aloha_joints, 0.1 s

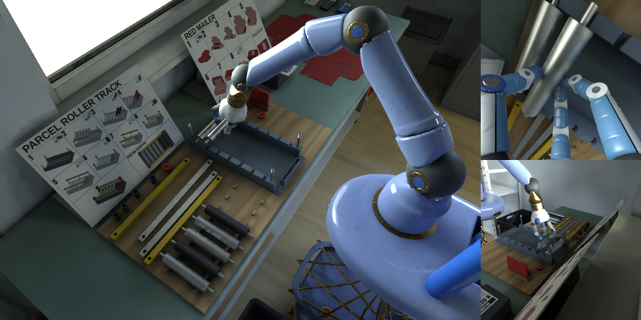R joints 24 49 30 92 -42 33 -152, 645 -29 83, 29 -1 -96, -96 0 -29, 15, tips 0 -35 146, 4 3 146, -5 3 146. Torso joints 520. Base. Camera 172 580 900, 34 -50 -79, -83 -56 0
[0.414, 0.855, 0.528, 1.600, -0.731, 0.567, -2.660, 0.10, 0.000, -0.035, 0.146, 0.004, 0.003, 0.146, -0.005, 0.003, 0.146, 0.520, 0.000, 0.000, 0.000]

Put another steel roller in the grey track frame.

[0.395, 0.860, 0.507, 1.603, -0.744, 0.558, -2.641, 0.20, 0.000, -0.009, 0.135, -0.026, -0.016, 0.117, 0.025, -0.015, 0.118, 0.520, 0.000, 0.000, 0.000]
